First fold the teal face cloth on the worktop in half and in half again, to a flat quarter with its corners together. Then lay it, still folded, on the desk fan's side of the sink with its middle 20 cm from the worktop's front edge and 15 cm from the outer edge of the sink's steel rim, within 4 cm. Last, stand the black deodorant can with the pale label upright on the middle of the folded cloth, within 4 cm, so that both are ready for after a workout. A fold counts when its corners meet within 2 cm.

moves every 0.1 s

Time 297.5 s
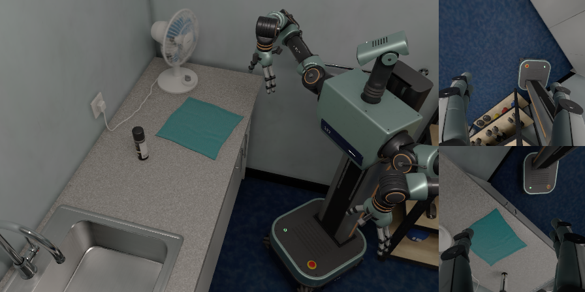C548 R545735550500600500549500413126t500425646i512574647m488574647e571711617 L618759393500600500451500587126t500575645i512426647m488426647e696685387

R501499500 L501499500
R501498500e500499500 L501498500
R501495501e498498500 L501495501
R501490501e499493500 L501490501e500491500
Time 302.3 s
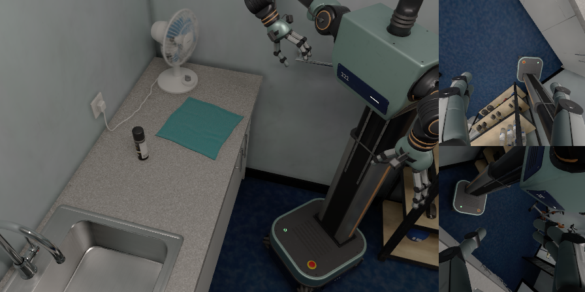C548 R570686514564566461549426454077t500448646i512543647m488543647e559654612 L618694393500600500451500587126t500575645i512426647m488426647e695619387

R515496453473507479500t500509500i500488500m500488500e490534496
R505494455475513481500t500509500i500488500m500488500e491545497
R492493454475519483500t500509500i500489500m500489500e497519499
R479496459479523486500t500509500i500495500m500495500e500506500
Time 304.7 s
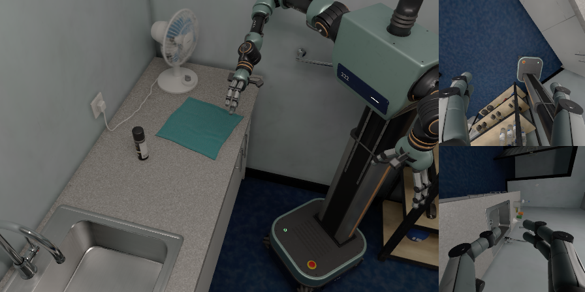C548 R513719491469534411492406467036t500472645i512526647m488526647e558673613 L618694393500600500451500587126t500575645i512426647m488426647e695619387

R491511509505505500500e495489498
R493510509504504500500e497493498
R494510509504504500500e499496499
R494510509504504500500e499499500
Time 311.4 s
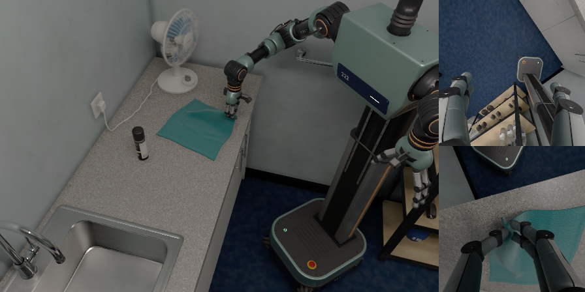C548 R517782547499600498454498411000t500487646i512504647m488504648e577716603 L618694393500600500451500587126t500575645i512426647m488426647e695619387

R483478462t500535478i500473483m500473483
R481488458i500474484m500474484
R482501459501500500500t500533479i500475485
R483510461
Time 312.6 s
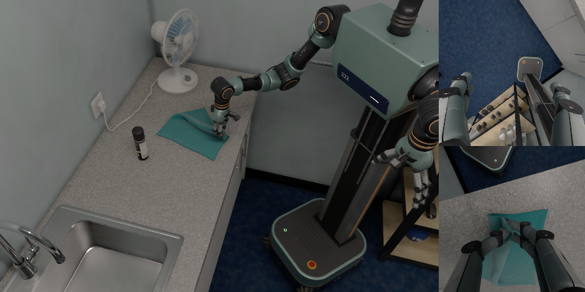C548 R505783521499600499454499411000t500488646i512503647m488503647e572739562 L618694393500600500451500587126t500575645i512426647m488426647e696619387

hold
hold
hold
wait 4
R498505496
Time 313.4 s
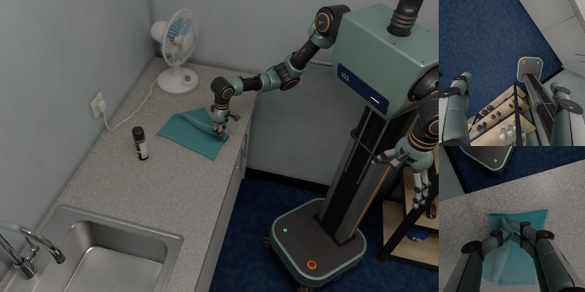C548 R505783521499600499454499411000t500488646i512503647m488503647e572739562 L618694393500600500451500587126t500575645i512426647m488426647e695619387

R495512490
R493517484
R491519482501500500500
R493518485
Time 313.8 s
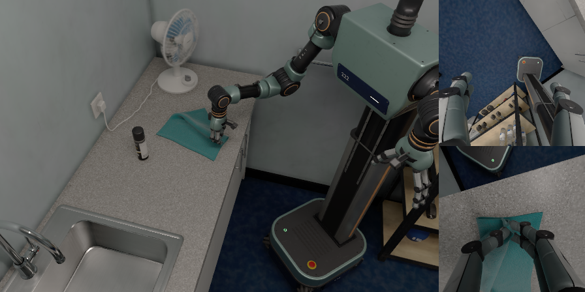C548 R502790515500600500454500411000t500488646i512503647m488503647e572740553 L618694393500600500451500587126t500575645i512426647m488426647e695619387

R496514489
R497512493
R498511496
R500506498
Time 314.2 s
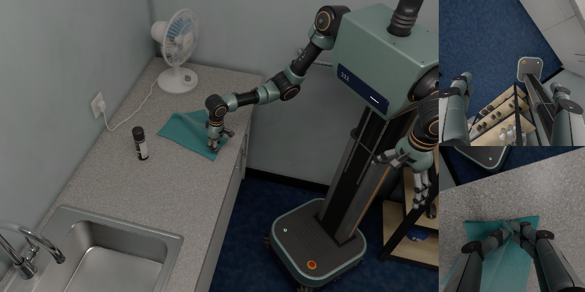C548 R500796512500600500454500411000t500488646i512503647m488503647e571740548 L618694392500600500451500587126t500575645i512426647m488426647e696620387

R500501500
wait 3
R501499501
hold
R501499502
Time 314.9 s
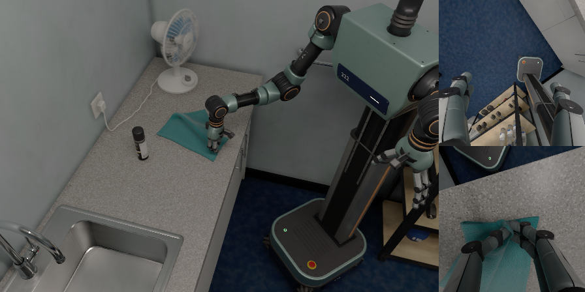C548 R500797511500600500454500411000t500488646i512503647m488503647e571740547 L618694393500600500451500587126t500575645i512426647m488426647e696619387

hold
R500500501
hold
hold
hold
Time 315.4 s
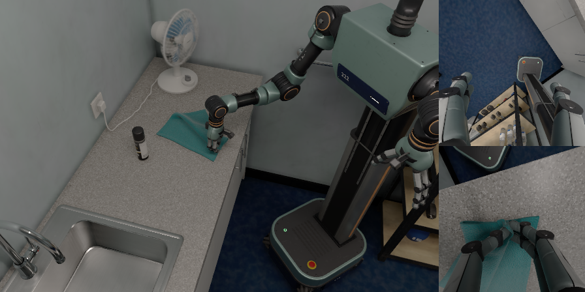C548 R500797511500600500454500411000t500488646i512503647m488503647e571740548 L618694393500600500451500587126t500575645i512426647m488426647e695619387

R501497500t500529482i500479487m500479487
R501496500t500512492i500496495m500496495
R500496500t500492498i500516499m500516499
R499496500t500484500i500522500m500522500
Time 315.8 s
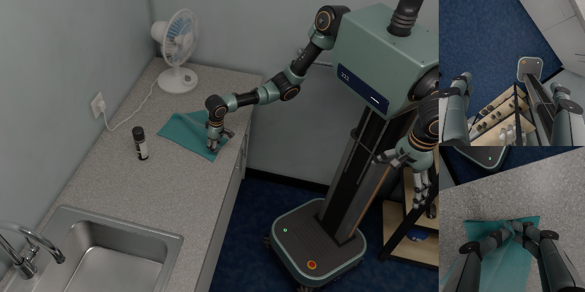C548 R500796511500600500454500411001t500488644i512507645m488506645e571740547 L618694393500600500451500587126t500575645i512426647m488426647e695619387

R499492499t500481502i500523501m500524501
R499486498t500488502i500514501m500515501
R497475500500501500500t500496500i500505500m500505500
R494468505500502500500
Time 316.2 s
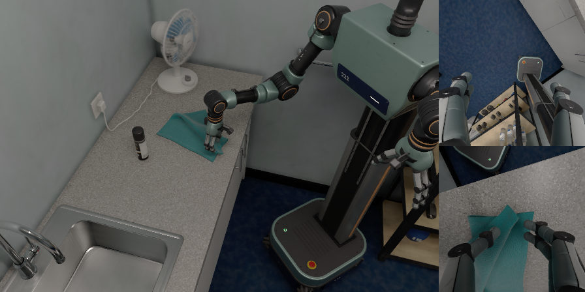C548 R498787511499600500453500412039t500472645i512527646m488528647e569740547 L618694392500600500451500587126t500575645i512426647m488426647e695619387

R490476523499505500500t500501500i500499500
R486490541499507500500m500499500
R484498550499508500500
R484501551500509500500
